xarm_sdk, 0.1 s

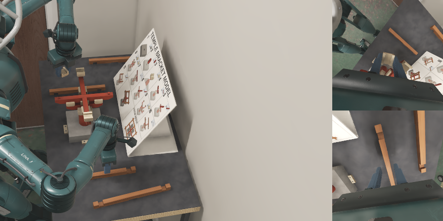R 397 -235 904, 0 0 -100, 2 -100 0, 34. L 292 100 1050, -9 19 -98, 90 44 0, 30. Base. Camera 233 -1152 2200, 24 64 -73, 96 -24 11
right.set_servo_cartesian([396.7, -235.0, 903.7, -180.0, -0.2, 1.2])
right.set_gripper_position(260)
left.set_servo_cartesian([291.7, 100.2, 1049.9, 179.9, -12.4, 115.9])
left.set_gripper_position(229)
base.move(0.0, 0.0, 0.0)

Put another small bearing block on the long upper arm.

right.set_servo_cartesian([397.0, -235.1, 904.5, -179.9, -0.2, 1.2])
left.set_servo_cartesian([285.4, 67.1, 1064.9, 179.9, -12.4, 106.4])
left.set_gripper_position(183)
